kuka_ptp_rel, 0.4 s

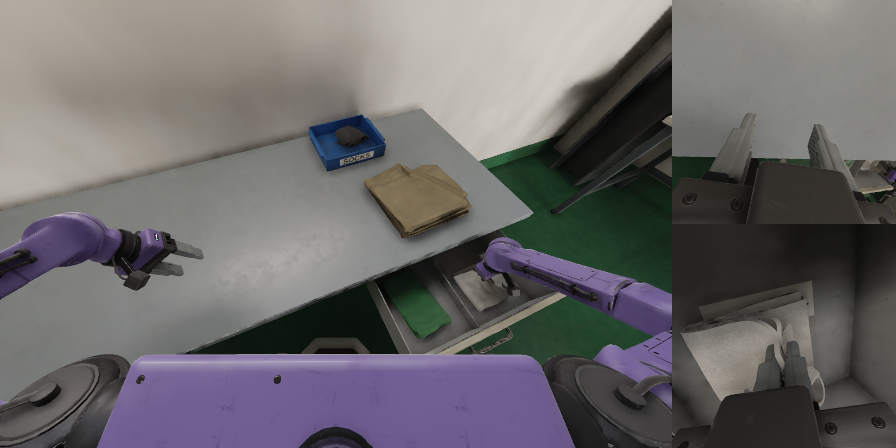R joints 60 78 77 95 -109 -63 31, 397 -526 694, 8 -32 -94, 38 -87 32, 8. L joints 58 117 109 136 -53 -66 66, 337 363 945, 20 -32 -93, 50 -78 37, 55. Torso joints 752. Base. Head 0 57. Camera 120 0 1454, 54 0 -84, 0 -100 0

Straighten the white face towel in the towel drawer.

R: PTP_REL {A1 -2.26, A2 -4.16, A3 -2.30, A4 -1.79, A5 -10.63, A6 -1.89, A7 11.18}
R: GRIP(6.7)
